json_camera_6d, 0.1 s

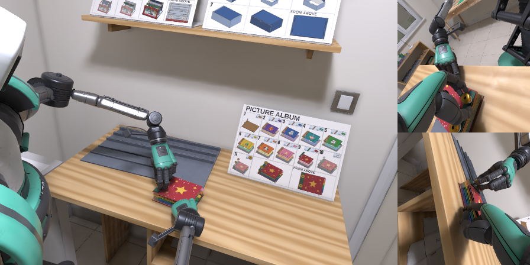R -42 297 907, 20 65 73, -42 -62 66, 0, tips 33 78 94, 29 109 122, 6 40 64, -10 37 59, -22 37 54. L -140 177 985, -7 89 45, -44 -43 79, 30, tips 15 -25 124, 24 -70 125, 6 -69 125, -10 -40 62, -21 -39 57. Base. Camera 679, 8 -89 -45
{"right": {"position": [-0.042, 0.297, 0.907], "rotation": [-0.887, 0.437, -0.148, -0.416, -0.620, 0.665], "gripper": 0.000, "thumb": [0.033, 0.078, 0.094], "index": [0.029, 0.109, 0.122], "middle": [0.006, 0.040, 0.064], "ring": [-0.010, 0.037, 0.059], "little": [-0.022, 0.037, 0.054]}, "left": {"position": [-0.140, 0.177, 0.985], "rotation": [-0.893, 0.142, -0.426, -0.443, -0.432, 0.785], "gripper": 0.030, "thumb": [0.015, -0.025, 0.124], "index": [0.024, -0.070, 0.125], "middle": [0.006, -0.069, 0.125], "ring": [-0.010, -0.040, 0.062], "little": [-0.021, -0.039, 0.057]}, "base": [0.000, 0.000, 0.000]}

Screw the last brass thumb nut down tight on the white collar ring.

{"right": {"position": [-0.041, 0.298, 0.908], "rotation": [-0.887, 0.439, -0.147, -0.417, -0.618, 0.667], "gripper": 0.000, "thumb": [0.033, 0.078, 0.094], "index": [0.029, 0.109, 0.121], "middle": [0.006, 0.040, 0.064], "ring": [-0.010, 0.037, 0.059], "little": [-0.022, 0.037, 0.055]}, "left": {"position": [-0.141, 0.177, 0.985], "rotation": [-0.603, 0.336, -0.724, -0.796, -0.313, 0.518], "gripper": 0.030, "thumb": [0.015, -0.024, 0.125], "index": [0.023, -0.070, 0.125], "middle": [0.006, -0.069, 0.125], "ring": [-0.010, -0.041, 0.065], "little": [-0.021, -0.040, 0.058]}, "base": [0.000, 0.000, 0.000]}
